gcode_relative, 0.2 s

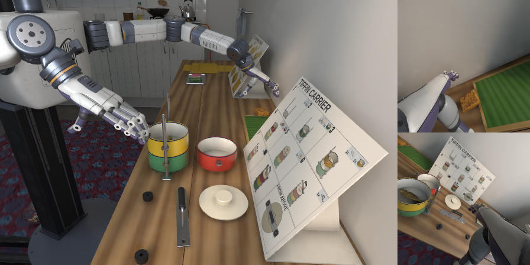R 499 -219 202, 0 0 -100, 96 29 0, 96, tips 15 -35 108, 21 127 109, 4 129 110, -13 129 106, -31 124 85. L 679 485 83, 2 -9 -100, -85 -52 3, 96, tips 15 34 108, 21 -128 109, 4 -129 110, -13 -129 106, -30 -124 85. Base. Camera 867 -586 473, -35 81 -47, 91 41 1

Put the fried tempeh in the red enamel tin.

T2 G91 G1 X1.7 Y5.9 Z-8.6 A-0.2 B0.0 C0.2 S96.0
